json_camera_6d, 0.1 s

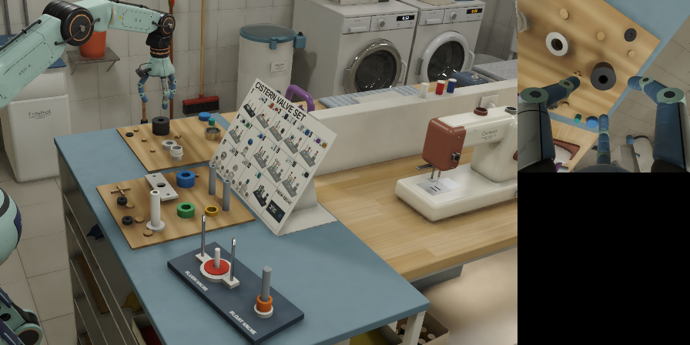R -321 -237 2006, -7 88 48, -43 -46 78, 79, tips 0 -47 146, 41 24 146, -41 24 146. Base. Camera 902, 6 -87 -48
{"arm": {"position": [-0.321, -0.237, 2.006], "rotation": [-0.899, 0.155, -0.411, -0.434, -0.456, 0.777], "gripper": 0.079, "thumb": [0.000, -0.047, 0.146], "index": [0.041, 0.024, 0.146], "middle": [-0.041, 0.024, 0.146]}, "base": [0.000, 0.000, 0.000]}

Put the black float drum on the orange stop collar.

{"arm": {"position": [-0.323, -0.220, 2.019], "rotation": [-0.899, 0.159, -0.409, -0.434, -0.460, 0.775], "gripper": 0.080, "thumb": [0.000, -0.048, 0.146], "index": [0.041, 0.024, 0.146], "middle": [-0.042, 0.024, 0.146]}, "base": [0.000, 0.000, 0.000]}
